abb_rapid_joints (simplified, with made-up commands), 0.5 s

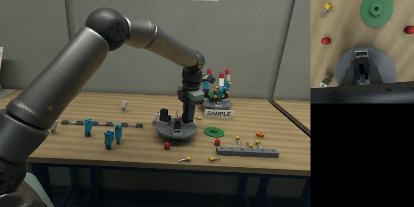R joints -2 41 -2 73 7 60 12, 682 28 87, 9 9 -99, -25 -96 -11, 23. Torso joints 461. Base. Camera 19 -498 465, 63 68 -37, 74 -67 3
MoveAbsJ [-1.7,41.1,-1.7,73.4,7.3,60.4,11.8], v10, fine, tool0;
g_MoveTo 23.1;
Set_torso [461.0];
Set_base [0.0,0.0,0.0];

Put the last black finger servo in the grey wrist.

MoveAbsJ [-3.9,44.0,-3.4,69.0,4.7,65.4,14.2], v40, fine, tool0;
g_MoveTo 0.0;
